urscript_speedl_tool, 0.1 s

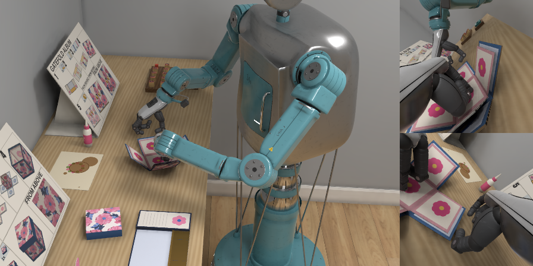R -149 1019 1585, -2 100 -3, -95 -3 -32, 23, tips 20 20 107, 17 73 108, 6 44 74. L -94 1027 1453, -8 96 27, 25 28 -93, 0, tips 21 -44 80, 17 -52 126, 6 -44 75. Base. Camera 1040, 2 54 84, 100 -3 0

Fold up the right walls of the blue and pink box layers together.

speedl(in_tool([-0.005, -0.007, 0.068, 0.00, 0.26, 0.00]), a=5) # right
rq_move(197) # right
set_thumb([0.000, 0.000, 0.000]) # right
set_index([0.000, 0.000, 0.000]) # right
set_middle([0.000, 0.000, 0.000]) # right
speedl(in_tool([0.000, 0.000, 0.000, 0.00, 0.00, 0.00]), a=5) # left
rq_move(255) # left
set_thumb([0.000, 0.000, 0.000]) # left
set_index([0.000, 0.000, 0.000]) # left
set_middle([0.000, 0.000, 0.000]) # left
set_base([0.000, 0.000, 0.00])
